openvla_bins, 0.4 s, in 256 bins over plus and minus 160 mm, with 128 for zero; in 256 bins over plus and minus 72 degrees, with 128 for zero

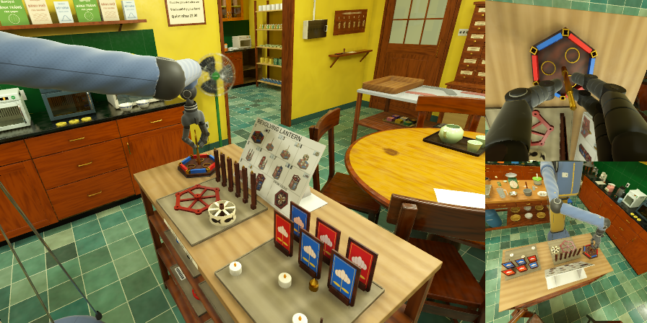R -221 -86 1386, 7 85 53, 83 -35 44, 11, tips 0 -18 176, 15 18 178, -15 11 176. Base. Camera 679, -5 -89 -45

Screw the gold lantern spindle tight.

129 127 129 127 118 122 27 128 130 128 128 127 128 128 129 128 128 128 128
